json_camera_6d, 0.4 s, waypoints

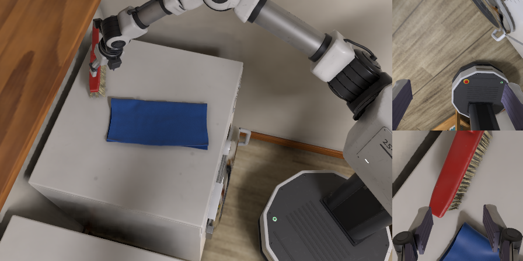R -290 -194 1228, -35 31 88, 83 -34 45, 58. L 113 591 748, 0 43 90, -51 -78 37, 96. Camera 1139, 0 -43 -90
{"right": {"position": [-0.290, -0.194, 1.228], "rotation": [-0.441, -0.888, 0.131, 0.825, -0.343, 0.449], "gripper": 0.058}, "left": {"position": [0.113, 0.591, 0.748], "rotation": [-0.861, 0.461, -0.215, -0.509, -0.776, 0.373], "gripper": 0.096}}

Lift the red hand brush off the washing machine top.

{"right": {"position": [-0.306, -0.289, 1.282], "rotation": [0.030, -0.990, 0.136, 0.854, 0.096, 0.511], "gripper": 0.061}, "left": {"position": [0.112, 0.590, 0.748], "rotation": [-0.861, 0.461, -0.215, -0.509, -0.776, 0.374], "gripper": 0.096}}
